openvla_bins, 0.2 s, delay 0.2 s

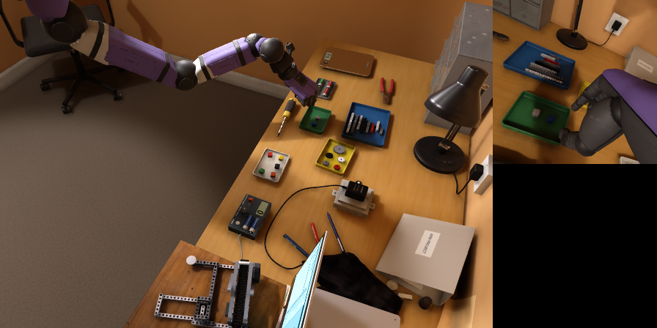R 210 -221 1296, 13 47 87, 85 40 -34, 15, tips 15 24 122, 15 71 123, 6 36 86, -8 31 78, -18 32 70. Base. Camera 1584, 1 -66 -75

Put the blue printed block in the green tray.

128 128 128 128 128 128 41 128 128 128 128 128 128 128 128 128 128 128 128 128 128 128 128 128 128
